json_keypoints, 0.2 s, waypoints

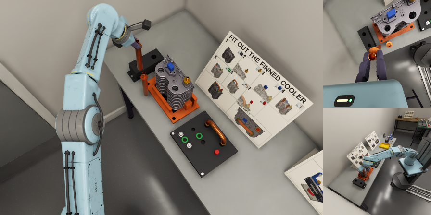R 772 125 330, 33 -37 -87, -79 -61 -4, 15. Base. Camera 233 -139 1081, 40 12 -91, 30 -95 0
{"arm": {"points": [732.4, 169.1, 434.7, 786.0, 135.4, 331.2, 758.3, 114.1, 329.7]}, "base": [0.0, 0.0, 0.000]}

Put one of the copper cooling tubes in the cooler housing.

{"arm": {"points": [735.8, 133.3, 465.4, 784.5, 96.0, 361.8, 769.2, 83.1, 361.1]}, "base": [0.1, 0.0, 0.000]}
